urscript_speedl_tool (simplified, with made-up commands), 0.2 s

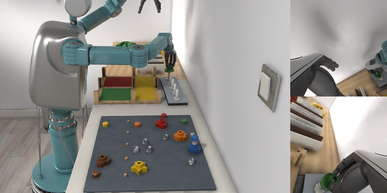R 147 552 1680, -2 100 4, 55 -2 83, 16, tips 15 27 124, 21 60 126, 4 57 125. L 24 238 1756, 0 100 0, -97 0 -25, 96, tips 15 12 123, 21 -106 124, 4 -106 125. Base. Camera 652, 0 41 91, 100 0 0

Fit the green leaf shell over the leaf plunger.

right: speedl(in_tool([-0.002, -0.003, 0.015, 0.00, 0.02, -0.04]), a=5)
right: rq_move(252)
right: set_thumb([0.000, -0.005, 0.005])
right: set_index([0.000, 0.000, 0.000])
right: set_middle([0.000, 0.000, 0.000])
left: speedl(in_tool([0.000, 0.000, 0.000, 0.00, 0.00, 0.00]), a=5)
left: rq_move(0)
left: set_thumb([0.000, 0.000, 0.000])
left: set_index([0.000, 0.000, 0.000])
left: set_middle([0.000, 0.000, 0.000])
set_base([0.000, 0.000, 0.00])
